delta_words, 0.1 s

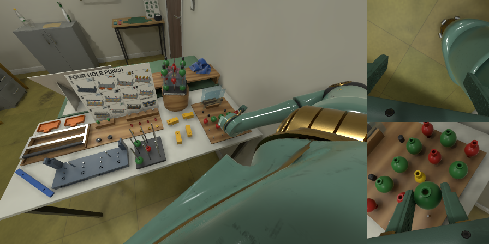R 252 535 416, 30 74 60, 89 0 -45, 37. L -293 669 -246, 0 100 0, 79 0 62, 110. Base. Head -38 51. Camera 1418, 0 78 63, 100 0 0

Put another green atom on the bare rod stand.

R left 36 up 13 near 1 ccw 9 close 11 L right 0 B500500500 E501500
